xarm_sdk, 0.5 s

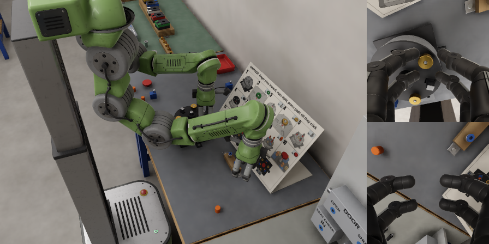R 425 -399 123, 0 0 -100, 76 65 0, 29, tips 18 -23 130, 18 23 131, -18 23 131, -18 -23 130. L 395 -109 123, 0 0 -100, -29 -96 0, 23, tips 19 20 147, 18 -19 147, -18 -19 147, -18 20 147. Base. Camera 8 -968 1012, 24 68 -70, 94 -34 -1
right.set_servo_cartesian([424.7, -398.9, 123.2, -179.9, -0.1, 130.6])
right.set_gripper_position(197)
right.move_thumb(18.5, -22.6, 130.4)
right.move_index(18.4, 22.6, 130.9)
right.move_middle(-18.4, 22.7, 130.8)
right.move_ring(-18.4, -22.5, 130.4)
left.set_servo_cartesian([394.9, -108.5, 122.5, 179.7, 0.0, -17.0])
left.set_gripper_position(156)
left.move_thumb(18.5, 19.9, 147.0)
left.move_index(18.4, -19.3, 146.8)
left.move_middle(-18.4, -19.2, 146.8)
left.move_ring(-18.4, 19.7, 146.7)
base.move(0.0, 0.0, 0.0)

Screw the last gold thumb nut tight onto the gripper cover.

right.set_servo_cartesian([424.9, -398.8, 123.1, -179.9, -0.2, 130.6])
right.set_gripper_position(196)
right.move_thumb(18.5, -23.0, 130.7)
right.move_index(18.4, 23.0, 131.3)
right.move_middle(-18.4, 22.9, 130.0)
right.move_ring(-18.4, -22.2, 130.7)
left.set_servo_cartesian([407.8, -124.1, 127.8, 179.9, 0.2, 27.9])
left.set_gripper_position(159)
left.move_thumb(18.4, 20.0, 147.0)
left.move_index(18.4, -18.9, 146.9)
left.move_middle(-18.4, -19.6, 146.8)
left.move_ring(-18.4, 20.2, 146.8)
base.move(-0.1, 0.1, 0.0)
